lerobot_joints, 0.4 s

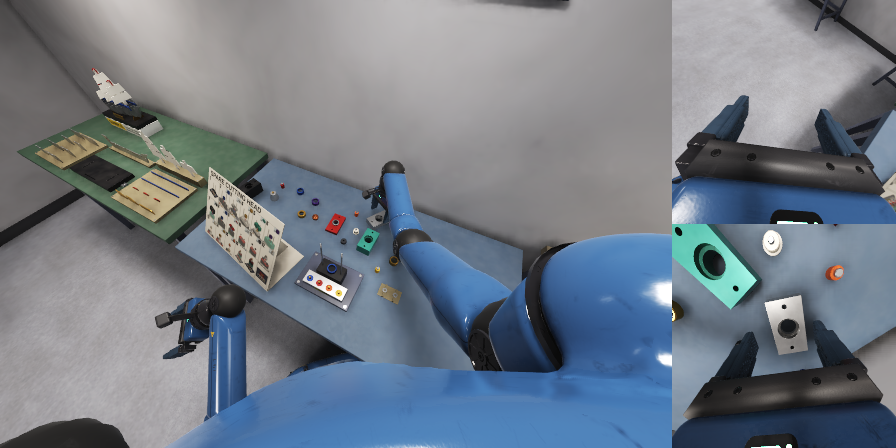R joints 14 42 51 3 -94 62, 649 -347 854, -1 5 -100, 97 25 0, 78. L joints -8 -16 130 -59 -109 -106, 321 365 952, 0 82 -57, 100 0 0, 94. Torso joints 680. Base. Camera 102 -17 1597, 58 -14 -80, -24 -97 0
{"right_j1.pos": 14.0, "right_j2.pos": 41.8, "right_j3.pos": 51.2, "right_j4.pos": 2.6, "right_j5.pos": -94.2, "right_j6.pos": 61.8, "right_grip.pos": 83, "left_j1.pos": -7.9, "left_j2.pos": -15.9, "left_j3.pos": 129.8, "left_j4.pos": -59.3, "left_j5.pos": -109.3, "left_j6.pos": -105.9, "left_grip.pos": 100, "t1.pos": 680.3, "forward.pos": 0.0, "left.pos": 0.0, "turn_left.pos": 0.0}

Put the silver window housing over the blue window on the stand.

{"right_j1.pos": 13.3, "right_j2.pos": 43.1, "right_j3.pos": 45.8, "right_j4.pos": -0.1, "right_j5.pos": -88.9, "right_j6.pos": 61.6, "right_grip.pos": 83, "left_j1.pos": -7.8, "left_j2.pos": -15.9, "left_j3.pos": 129.8, "left_j4.pos": -59.3, "left_j5.pos": -109.3, "left_j6.pos": -105.9, "left_grip.pos": 100, "t1.pos": 680.3, "forward.pos": -0.1, "left.pos": -0.1, "turn_left.pos": 0.0}
